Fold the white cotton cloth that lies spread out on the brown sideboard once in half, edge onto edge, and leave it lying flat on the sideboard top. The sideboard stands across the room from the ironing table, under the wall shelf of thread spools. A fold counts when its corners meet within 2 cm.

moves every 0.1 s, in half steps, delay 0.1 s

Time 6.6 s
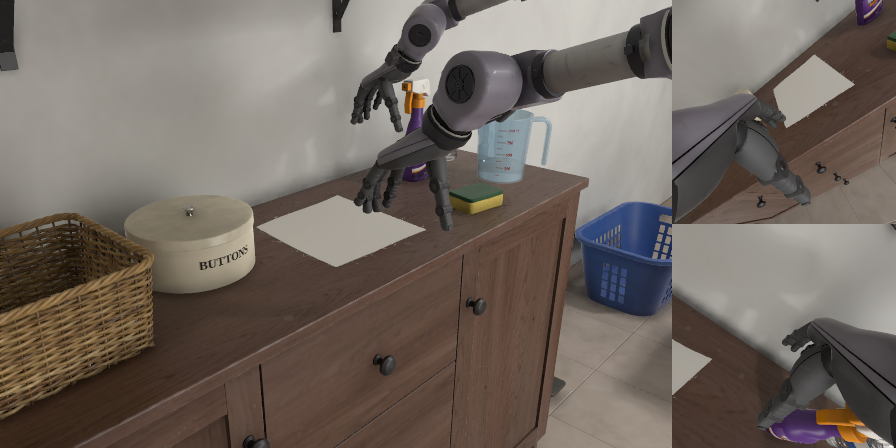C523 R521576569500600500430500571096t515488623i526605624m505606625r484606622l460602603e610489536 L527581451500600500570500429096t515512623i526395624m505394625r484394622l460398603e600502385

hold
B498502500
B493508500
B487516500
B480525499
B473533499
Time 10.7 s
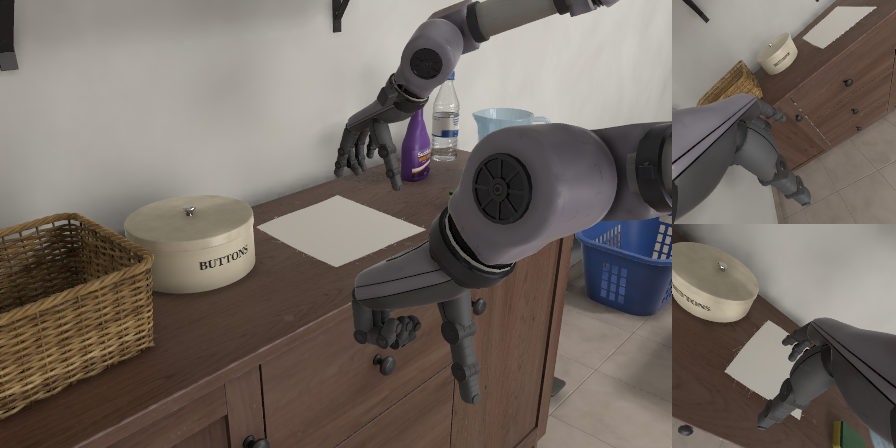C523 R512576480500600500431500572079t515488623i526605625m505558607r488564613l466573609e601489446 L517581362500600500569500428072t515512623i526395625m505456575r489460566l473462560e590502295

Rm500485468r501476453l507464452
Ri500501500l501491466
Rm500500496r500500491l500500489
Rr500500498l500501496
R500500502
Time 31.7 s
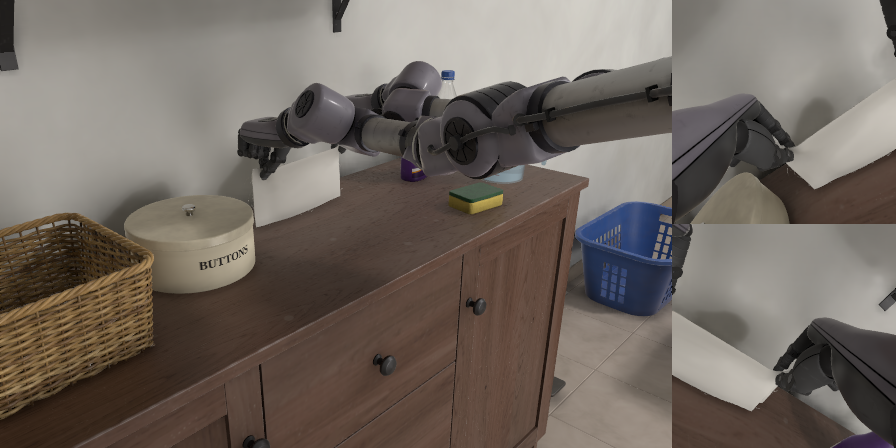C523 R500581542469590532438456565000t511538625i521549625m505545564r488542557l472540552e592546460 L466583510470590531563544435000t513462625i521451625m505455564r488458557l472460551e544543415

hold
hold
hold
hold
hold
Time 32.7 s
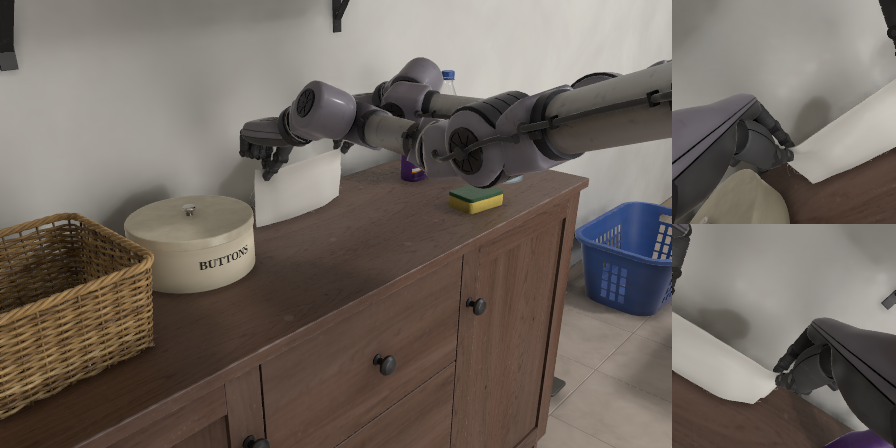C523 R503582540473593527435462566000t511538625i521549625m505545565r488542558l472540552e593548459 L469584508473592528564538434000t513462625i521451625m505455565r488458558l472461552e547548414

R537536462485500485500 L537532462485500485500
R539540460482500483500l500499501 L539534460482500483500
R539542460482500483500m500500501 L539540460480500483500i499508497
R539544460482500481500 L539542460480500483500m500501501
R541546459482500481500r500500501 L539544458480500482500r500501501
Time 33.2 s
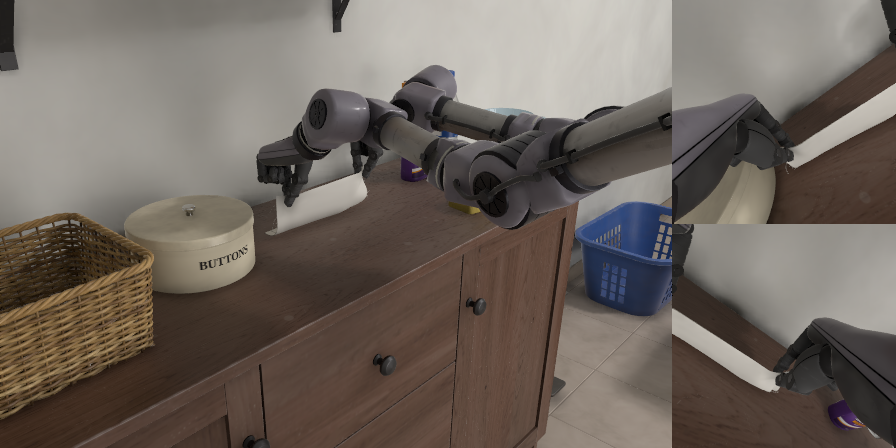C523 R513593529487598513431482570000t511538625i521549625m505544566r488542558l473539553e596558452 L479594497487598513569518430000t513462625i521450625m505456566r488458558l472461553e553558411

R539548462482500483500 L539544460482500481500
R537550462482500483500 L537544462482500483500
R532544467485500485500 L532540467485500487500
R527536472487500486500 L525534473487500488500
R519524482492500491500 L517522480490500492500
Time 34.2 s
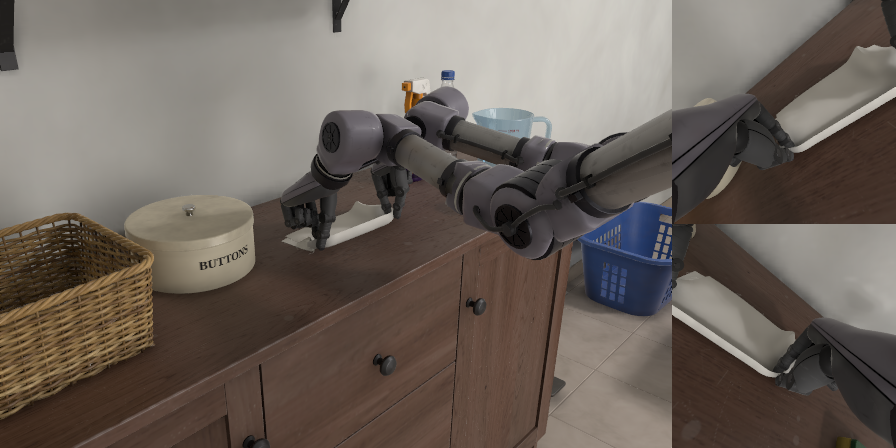C523 R525607517503600496430505572000t511538625i521549625m505544566r488542559l473539553e599565447 L491607485503600496570495429000t513462625i521450625m505456566r488459559l472461553e558564409

hold
hold
R502500498498498498500t505507498i500495498m500500501l500500501 L502500498498500498500t503493498i500506498m500500501r500500501l500501501
R505500495497498496500t504500499i500503500m500500504r500499503l500499503 L505500493495500495500t502500499i500497500m500500504r500501503l500501503
R509498492495500493500t504493500i501516502m500500506r500499505l500499505 L508498490492500491500t502507499i501488500m500500506r500501505l500501505
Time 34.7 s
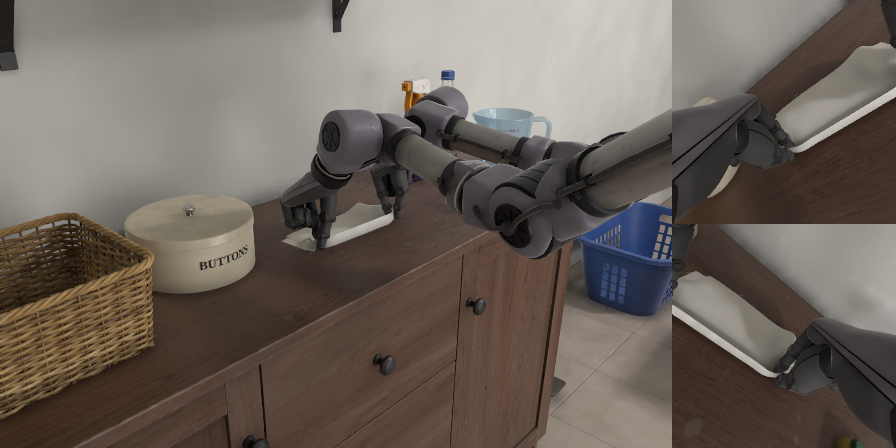C523 R525607517505600495430507571000t511536625i520548625m505544568r488541560l473539555e599564448 L491607485505600495570493429000t513462625i521450625m505456568r489459560l473461554e558564409

R512498487490500490500t504492500i502519502m500500506r500499506l500499505 L512498487490500490500t502510499i501485500m500500506r500501506l500501505
R513498483485500487500t502492500i502517500m500500504 L516498487487500488500i501486499m500500504
R517498482485500485500t500496500i500505499 L519500484485500485500i500493500
R518498480485500485500 L519500482484500483500
R518498480485500485500 L517498480485500485500
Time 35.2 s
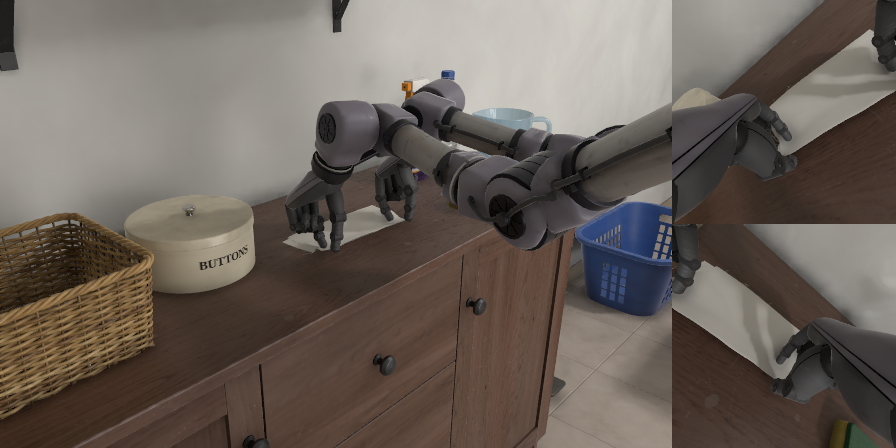C523 R530606511518597482432525569011t515528625i522565626m505544574r489540566l473538560e597562449 L496606480518597482568474431011t515472624i522435626m505457574r489460566l473462559e556561410

R515498483485500487500 L515498483485500487500
R512498489487500488500 L512498487488500490500
R514494497 L506492489493500493500
R513488504497500496500 L499488486
R515494503 L497494482
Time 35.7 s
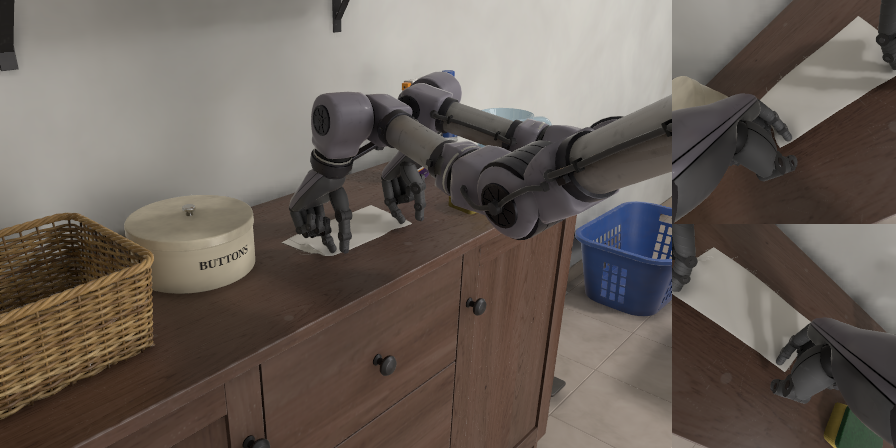C523 R534605510524594475434534567011t515528625i522565626m505544574r489540566l473538560e597560451 L498605476524594475566465433011t515472624i522435626m505457574r489460566l473462559e555559411

R515502503 L498504482498500498500
R513512502498500498500 L499510486
R508514500 L500514490
R504510501 L501510496
hold
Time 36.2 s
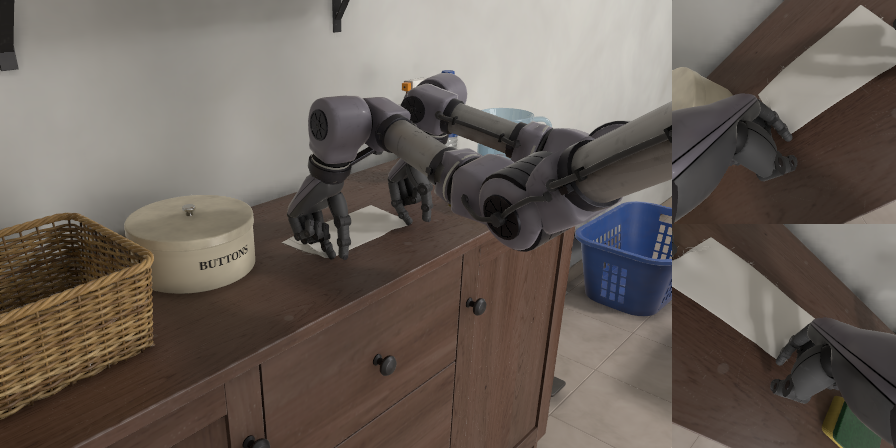C523 R536607510525593474435536567011t515528625i522565626m505544574r489540566l473538560e598562451 L498607473525593474566464433011t515472624i522435626m505457574r489460566l473462559e555562409

hold
L500502500500500498500
hold
hold
hold
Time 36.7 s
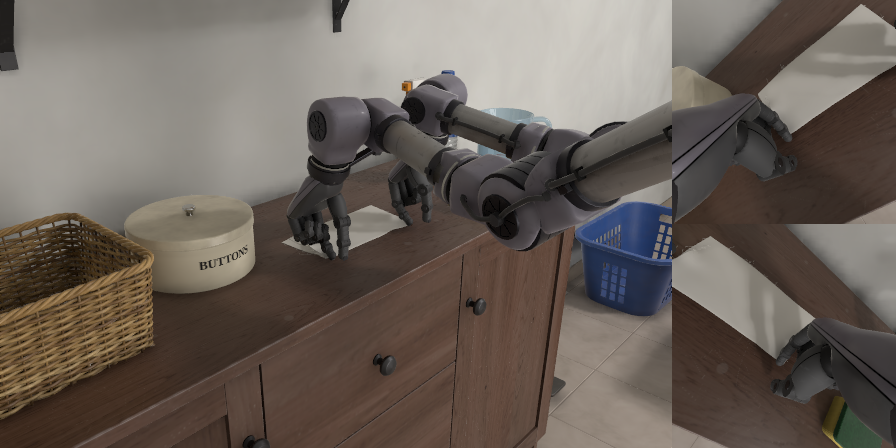C523 R536607510525593474435536567011t515528625i522564626m505544574r489540566l473538560e598562451 L498607473526593474565464434011t515472624i522436625m505457574r489460566l473462559e555562409

hold
R500490500t500498500i500503500 L500490500500502502500t500504500i500494500
R498478500502500502500t500496500i500506500 L500478500503502504500
R495456507507500507500i500504500 L495456505507500507500
R493440514510500510500 L485438509510500510500i500499500
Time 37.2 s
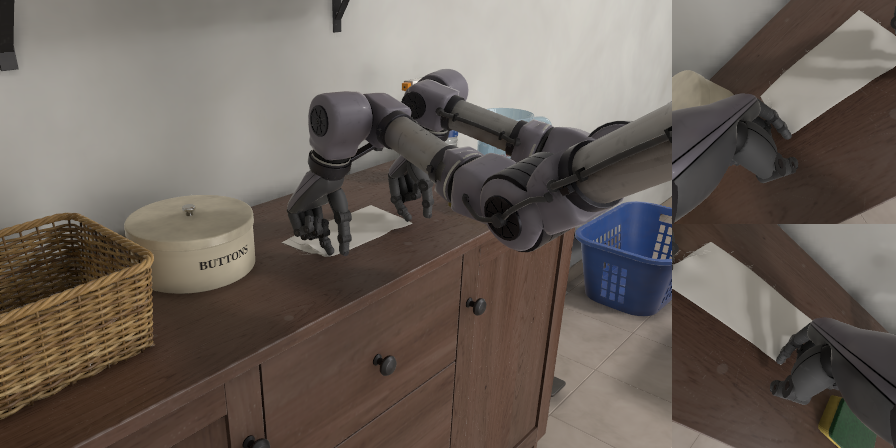C523 R536602511523594477434533568016t515525625i522569626m505544574r489540566l473538560e598562451 L498602473523595477566467432017t515476624i522431625m505457574r489460566l473462559e555562409

R487426525515500513500 L473426518515500515500i500501500
R480420534520500518500 L462420524520500518500
R478428541520500520500 L458428525520500520500
R480438543520500518500 L457438521520500518500
R487456535515500515500 L465458517515500515500
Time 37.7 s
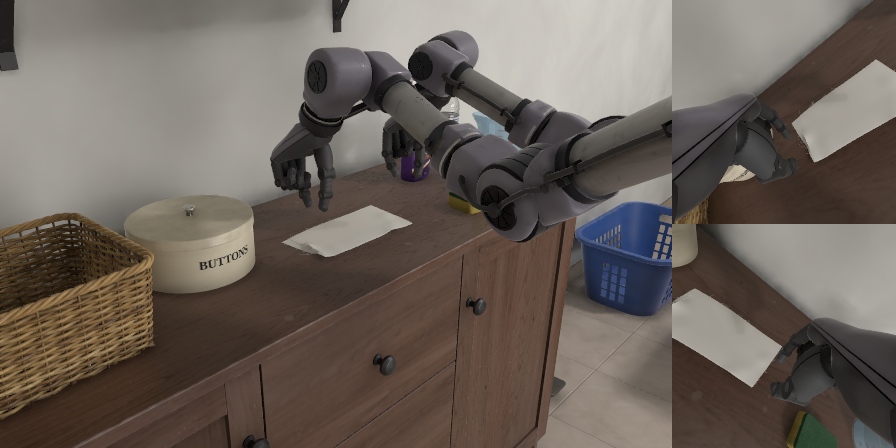C523 R530582521506600494430509571017t515524625i522569626m505544574r489540566l473538560e596559452 L486582480506600494569492429017t515476624i522431625m505457574r489460566l473462559e554559411

R491474524510500510500 L476474511510500510500
R496490511505500505500 L489490504505500505500
L496496501
hold
hold
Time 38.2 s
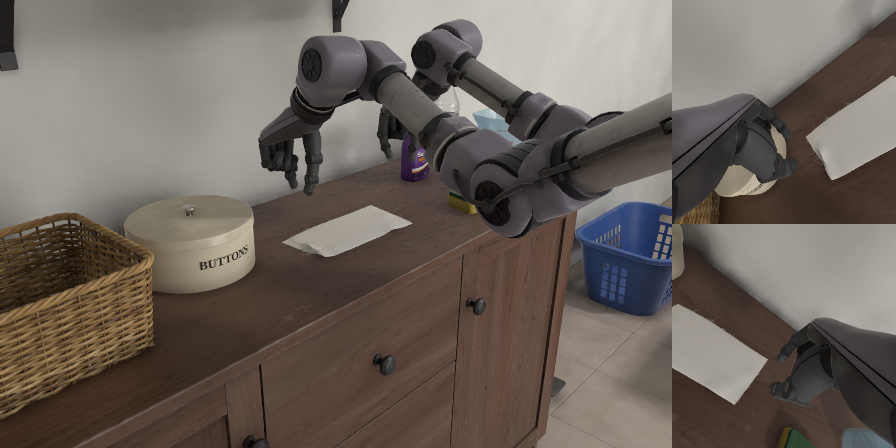C523 R529580524503600497430504571017t515524625i522569626m505544574r489540566l473538560e597559453 L484580481502600497570496428017t515476624i522431625m505457574r489460566l473462559e552558411

L501508504500496500500t500504500i500496500
L500520512500492502500t500508500i501492500
R500500500 L500538520498486502500t500510500i501490500
L499552527498480502500
L499560527499478504500
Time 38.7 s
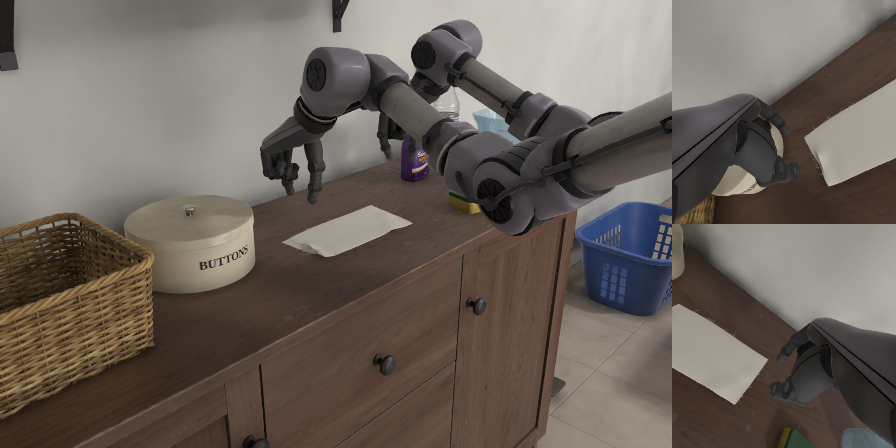C523 R529580524503600497430504571017t515524625i522569626m505544574r489540566l473538560e597559453 L484589485501600497578497437032t515486624i523421625m505457574r489460566l473462559e554557412

L498564523499476504500
L497564517499478504500
L496560513499480504500
L496548509499482504500
L497538505500486502500
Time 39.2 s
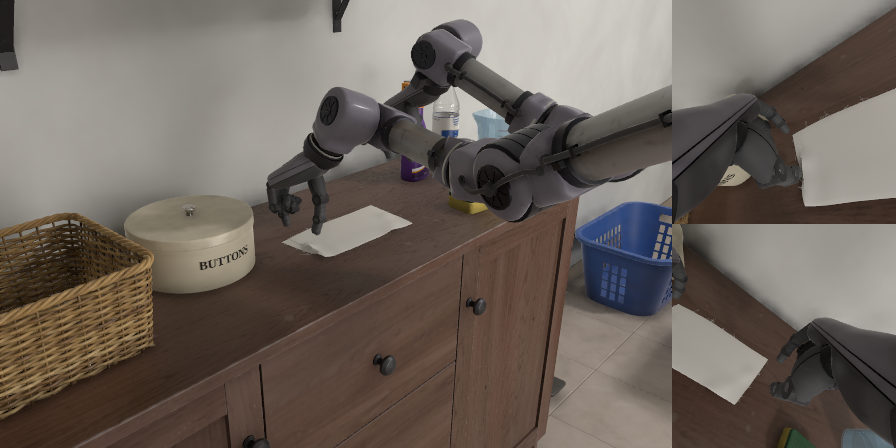C523 R529580524503600497430504571017t515524625i522569626m505544574r489540566l473538560e597559453 L483603489499600495588498452033t515487624i523421625m505457574r489460566l473462559e553554414

L498524502500492502500
L498516500500494502500
hold
hold
hold
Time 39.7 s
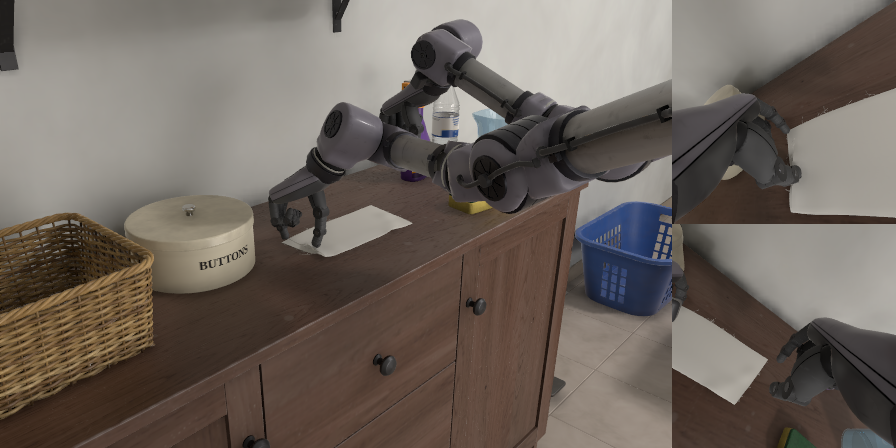C523 R529580524503600497430504571017t515524625i522569626m505544574r489540566l473538560e597559453 L482607489498600495590499456033t515487624i523421625m505457574r489460566l473462559e552553414

hold
L500504500
L500512500
L500514500
L500512500
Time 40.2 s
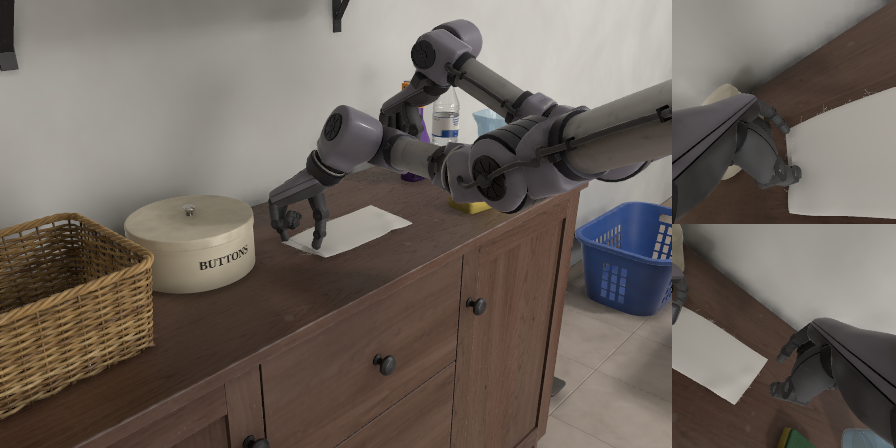C523 R529580524503600497430504571017t515524625i522569626m505544574r489540566l473538560e597559453 L482608489498600495590500456032t515487624i523422625m505457574r489460566l473462559e552552414

hold
L504510497
L504510497i500497501
hold
Lt501500501i500496501
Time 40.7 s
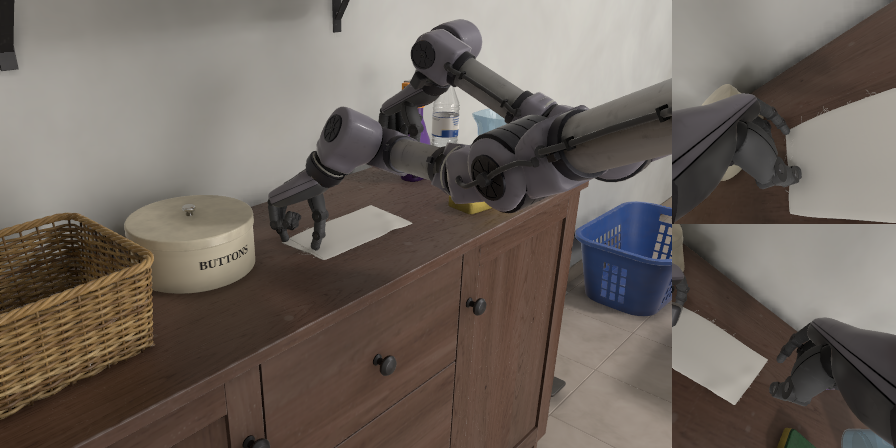C523 R529580524503600497430504571017t515524625i522569626m505544574r489540566l473538560e597559453 L482608489498600496590500456032t515487624i523423625m505457574r489460566l473462559e552552414

Lt501499501
L504510497498502498500t501501501i501493501
L505508495498504498500i501493500
L507510493498508498500t501502500i501492500
L507510493498508498500t501503500i501493500
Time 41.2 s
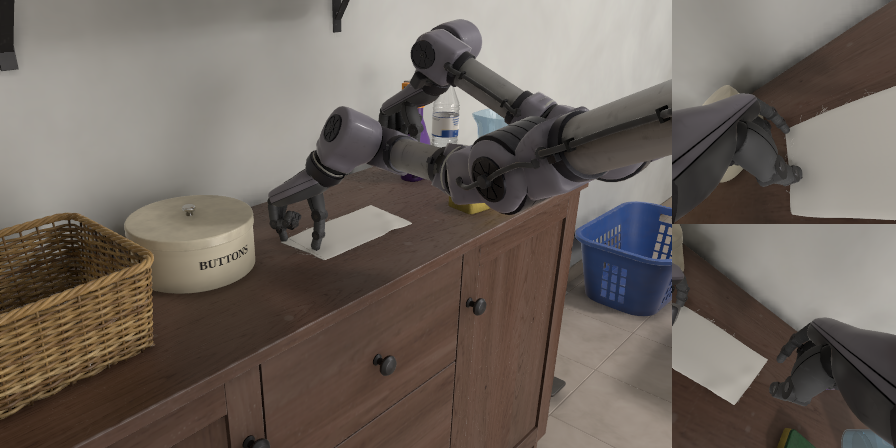C523 R529580524503600497430504571017t515524625i522569626m505544574r489540566l473538560e597559453 L482608489497600496588500453034t516486625i524418626m505457574r489460566l473462559e553554414

L505508493500508498500t500506500i501493500
L505508493500508498500t500507500i501493500
L505508493498506498500t499507499i500493499
L505510493498506498500t499507499i501493499
Lt499505499
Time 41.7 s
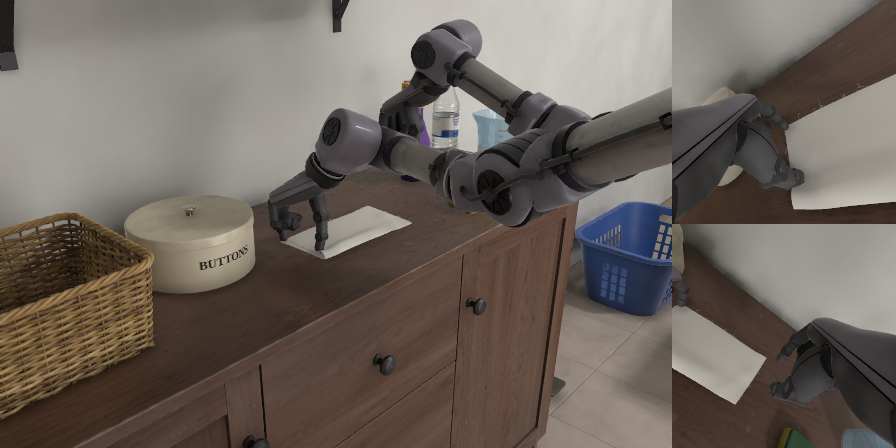C523 R529580524503600497430504571017t515524625i522569626m505544574r489540566l473538560e597559453 L483608488497600496585500448045t515494624i524412625m505457574r489460566l473462559e554556412

L503508495500504498500
Li500498500
Lt500496501i500504501r500500499
Lt500490501i499510501m500500498r500500498l500500498
Lt500487500i499513500m500500497r500500497
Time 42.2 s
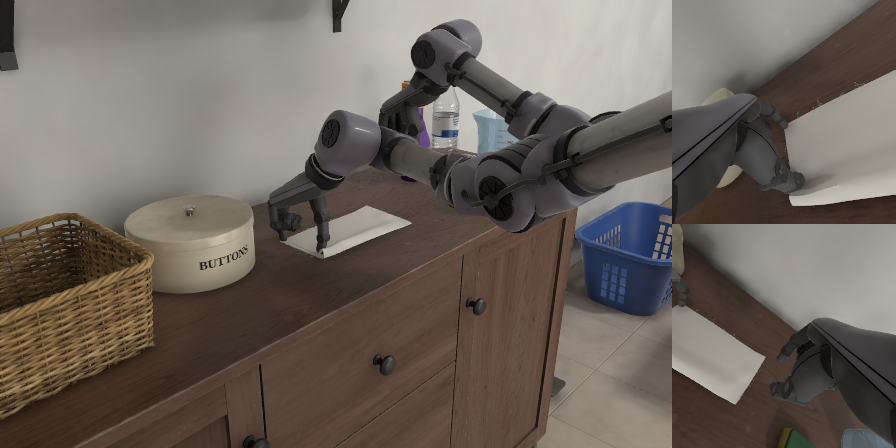C523 R529580524503600497430504571017t515524625i522569626m505544574r489540566l473538560e597559453 L483608488497600496584500446040t515491625i524414626m505456573r489460565l473462558e554557412

Li499512500m500500497r500500497l500500497
Lt500493499i499509499m500500497r500500497
Lt500495500i499506500m500500497r500500497l500500498
Lt500498500m500500497r500500497l500500498
Lt500499500m500500497r500499498l500499498
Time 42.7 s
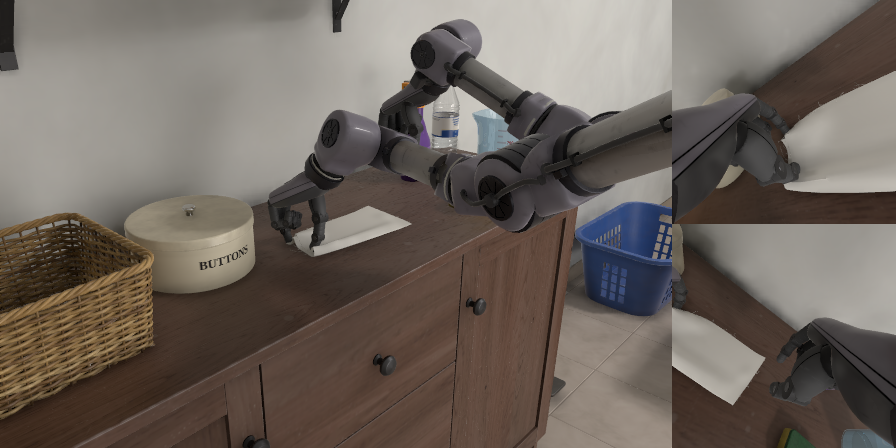C523 R529580524503600497430504571017t515524625i522569626m505544574r489540566l473538560e597559453 L483608488498600496584500446026t515482624i523424625m505456568r489460560l473462555e554557412

Lm500500499l500499499
Lm500500501r500499501l500499501
Lm500500503r500500502l500500502
Lm500500503r500500503
Ll500501502
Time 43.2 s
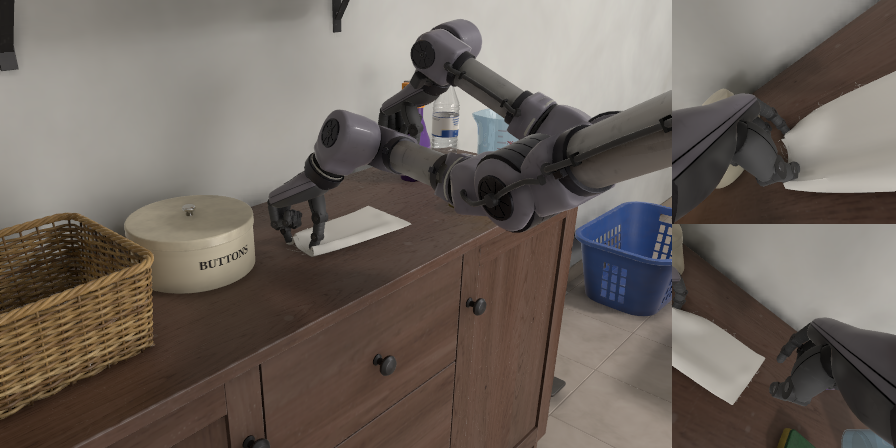C523 R529580524503600497430504571017t515524625i522569626m505544574r489540566l473538560e597559453 L483608488497600496584500446026t515481624i523424625m505456570r489459561l473462556e554557412

Li500501500m500500502r500500502
hold
Lr500501502l500500501
L503508495t500501500m500500501
Ll500500501
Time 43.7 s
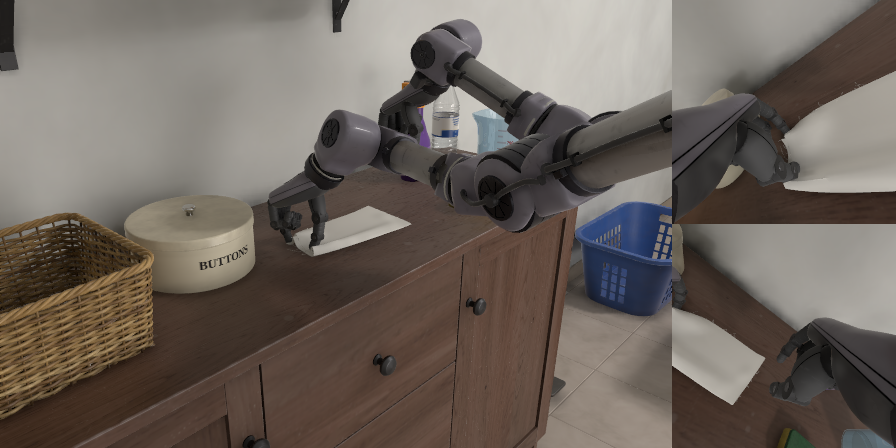C523 R529580524503600497430504571017t515524625i522569626m505544574r489540566l473538560e597559453 L483608488498600496584500446026t515482624i523424625m505457572r489460564l473462558e554557412

hold
hold
L502502498500500500500i500501500m500500501
L504504497498500500500t500505501i500497501r500500501l500500501
L504506497t500510500i501491500m500500501
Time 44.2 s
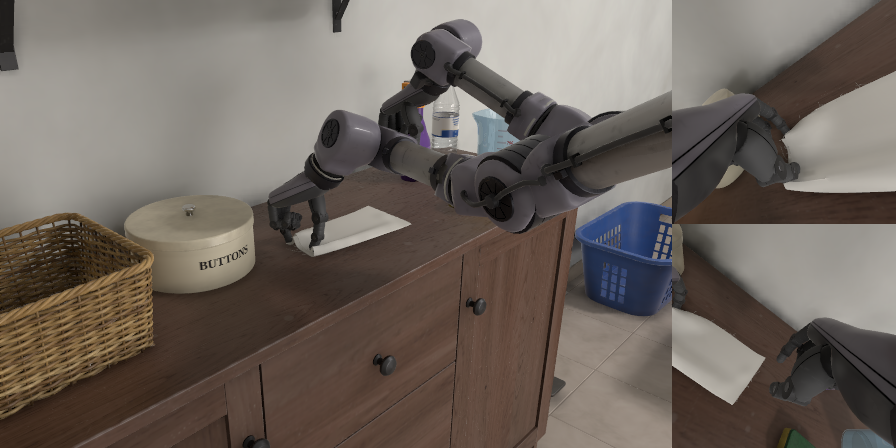C523 R529580524503600497430504571017t515524625i522569626m505544574r489540566l473538560e597559453 L483608488497600496584501446028t515483624i523424626m505457573r489460565l473462558e554558412

L504506497498500498500t500512500i501489500m500500501r500500501l500500501
Lt500510500i501489500
L502506498t500507500i501491500
Lt500502500i500493500
hold
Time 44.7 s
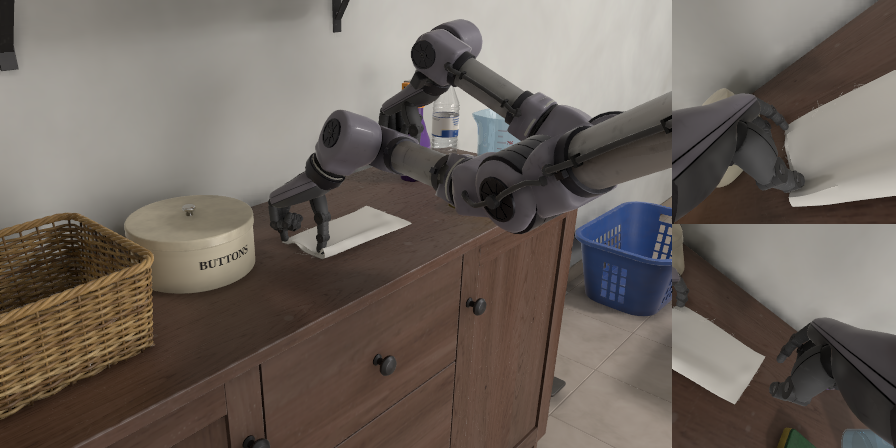C523 R529580524503600497430504571017t515524625i522569626m505544574r489540566l473538560e597559453 L483608488497600496584500446047t515496624i524411626m505457574r489460566l473462559e554558412

hold
Lt500497500i500501500
Lt500493500i499507500m500500499r500500499l500500499
Lt501488500i499512500m500500497r500500497l500500497
Lt501489500i499513500
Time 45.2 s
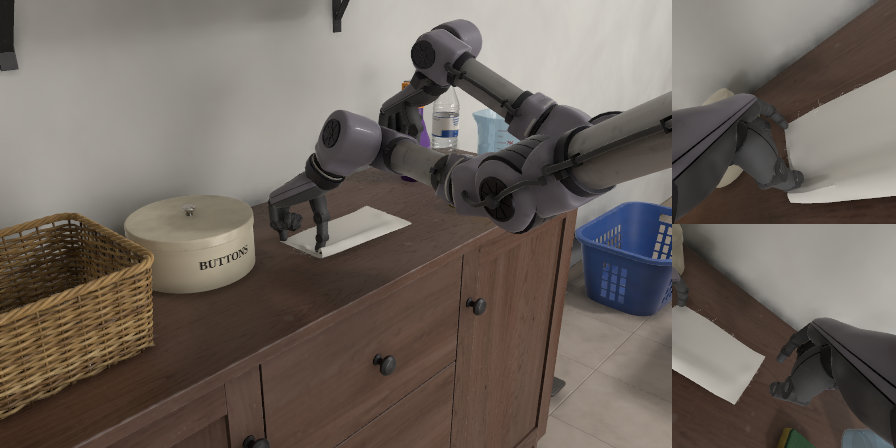C523 R529580524503600497430504571017t515524625i522569626m505544574r489540566l473538560e597559453 L483608488497600496584500446036t515487624i524417626m505457572r489460564l473462557e554558412

Li499509500m500500497r500500497
L504504497t500496500i500506500m500500497r500500497l500500498
L504502497m500500497l500500498
L504496499m500500497r500499498l500499498
L502486500t500498500i500502500m500500499
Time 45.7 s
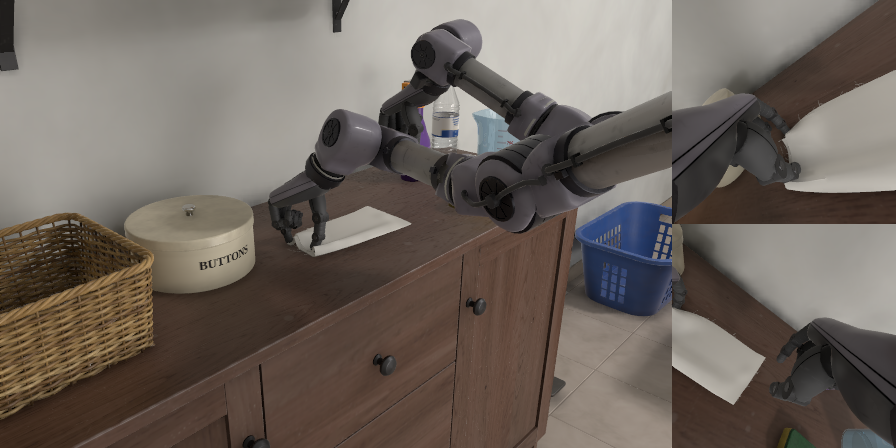C523 R529580524503600497430504571017t515524625i522569626m505544574r489540566l473538560e597559453 L483608488498600496584500446027t516482624i523424626m505456568r489460560l473462555e554557412

L500476500i500502500m500500501r500499501l500500501
L498472500t499503500i500498500m500500506r500501506l500501505
L500478500t500508500i501494500m500500506r500501506
Lt500511500i501490500m500500505
L500498500t500511500i501489500
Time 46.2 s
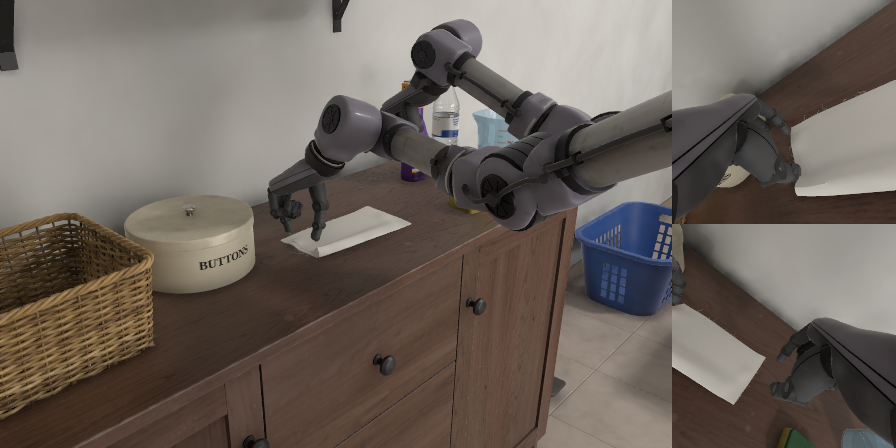C523 R529580524503600497430504571017t515524625i522569626m505544574r489540566l473538560e597559453 L483603488498600495584499446038t515490624i524417626m505457574r489460566l473462559e555557412

hold
hold
L504498497508512500500
L509498494519524502500
L511502492523530504500
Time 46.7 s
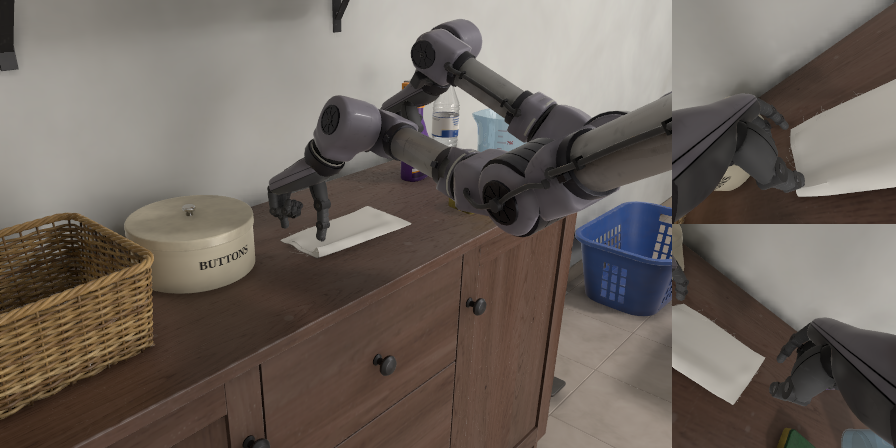C523 R529580524503600497430504571017t515524625i522569626m505544574r489540566l473538560e597559453 L484602488497600502580504440046t515495624i524412626m505457574r489460566l473462559e556562410

L511506492523530504500
L507506496521524502500
L506510499516520501500
L504514499510512500500
L502516500
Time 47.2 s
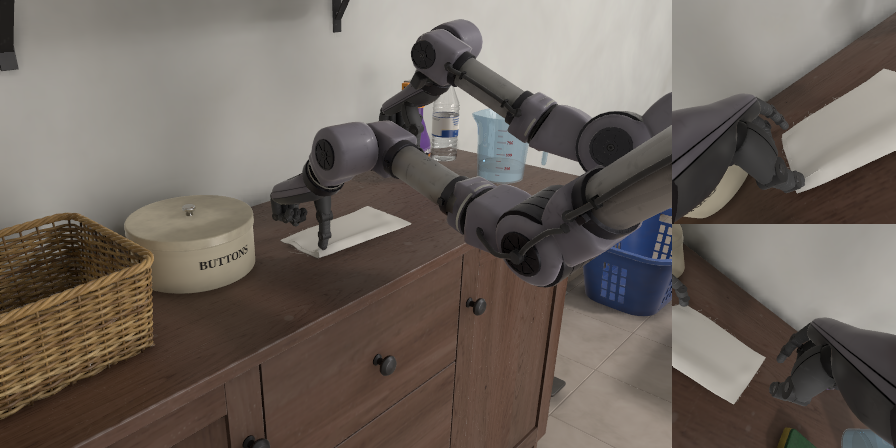C523 R529580524503600497430504571017t515524625i522569626m505544574r489540566l473538560e597559453 L486604487497598519565516426046t515495624i524412626m505457574r489460566l473462559e559571403

L502514500
L502512500
hold
hold
L500494500498498500500
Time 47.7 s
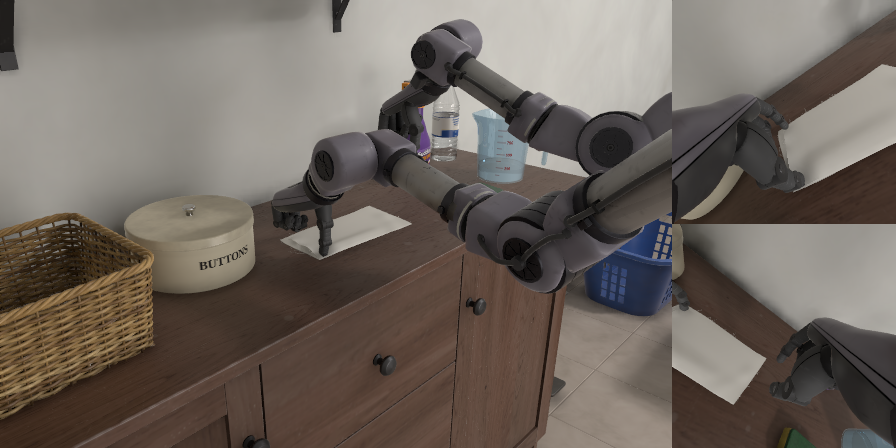C523 R529580524503600497430504571017t515524625i522569626m505544574r489540566l473538560e597559453 L486606487497598519565516426046t515495624i524412626m505457574r489460566l473462559e559571402

L500482500496498499500
L498462500492498500500
L494444501489498498500
L493430497487496496500
L494424491485496497500
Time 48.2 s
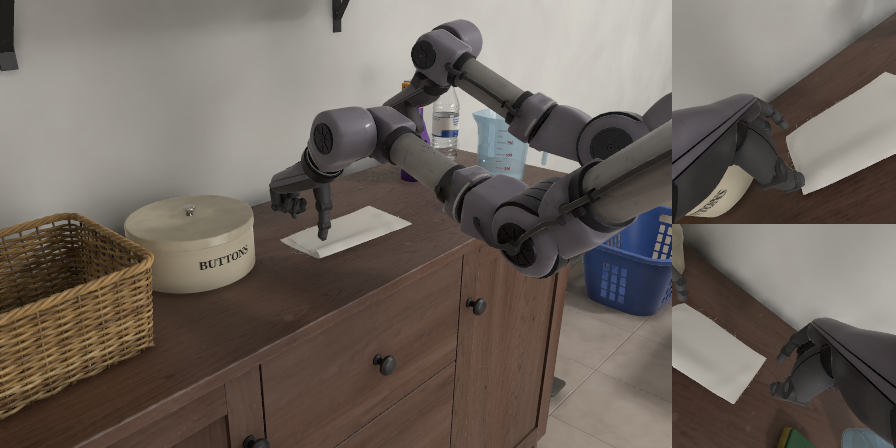C523 R529580524503600497430504571017t515524625i522569626m505544574r489540566l473538560e597559453 L486595486498599512568510427046t515495624i524412626m505457574r489460566l473462559e557566406

L495426485483496497500
L495436483485496497500
L495452485489496498500
L496470489492498500500
L499488494
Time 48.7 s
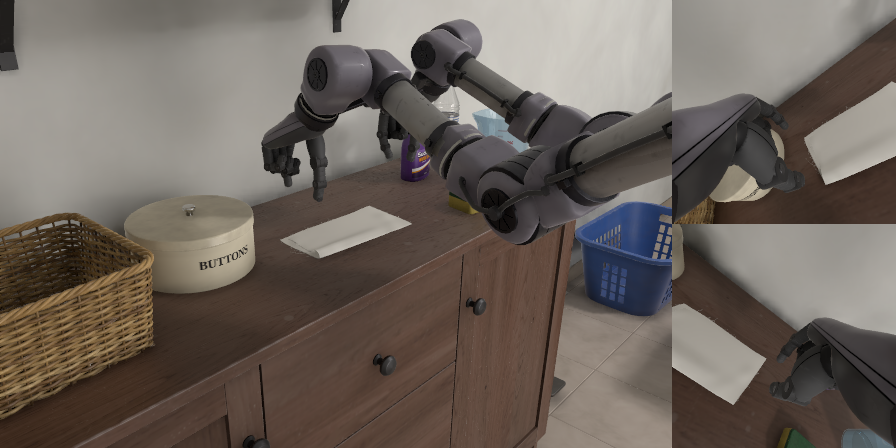C523 R529580524503600497430504571017t515524625i522569626m505544574r489540566l473538560e597559453 L484581482500600500570500429046t515495624i524412626m505457574r489460566l473462559e554560410

hold
hold
hold
hold
hold
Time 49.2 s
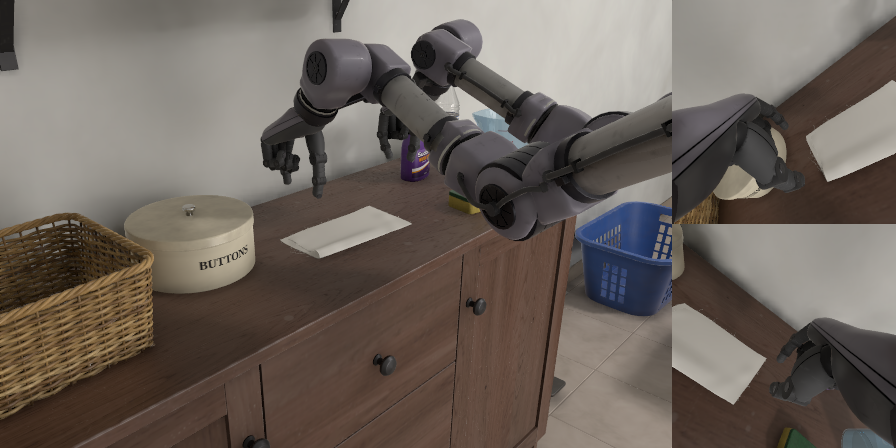C523 R529580524503600497430504571017t515524625i522569626m505544574r489540566l473538560e597559453 L484580482500600500570500429046t515495624i524412626m505457574r489460566l473462559e554559411

hold
hold
hold
hold
hold
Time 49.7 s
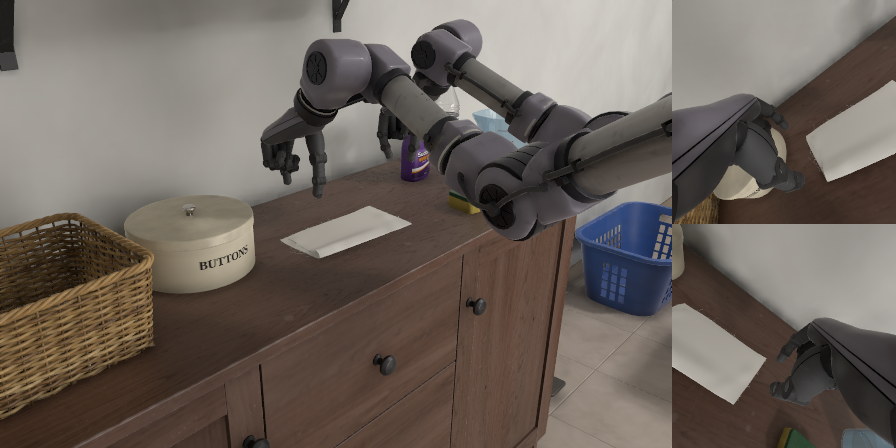C523 R529580524503600497430504571017t515524625i522569626m505544574r489540566l473538560e597559453 L484580482500600500570500429046t515495624i524412626m505457574r489460566l473462559e554559411

hold
hold
hold
hold
hold
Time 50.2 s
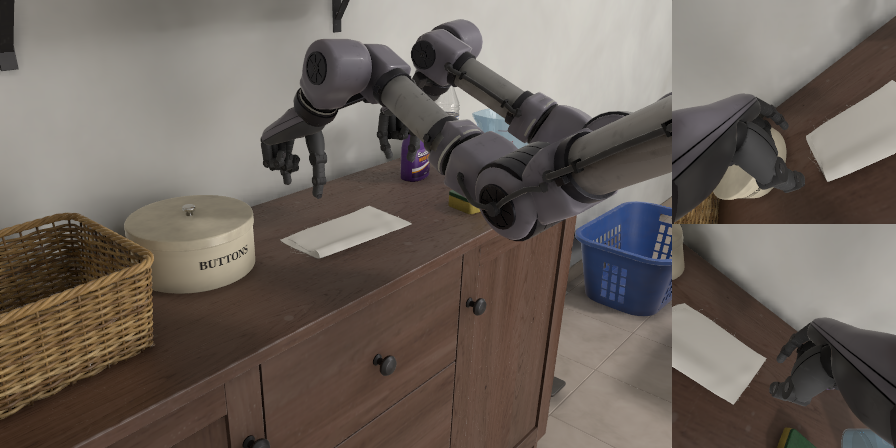C523 R529580524503600497430504571017t515524625i522569626m505544574r489540566l473538560e597559453 L484580482500600500570500429046t515495624i524412626m505457574r489460566l473462559e554559411

done
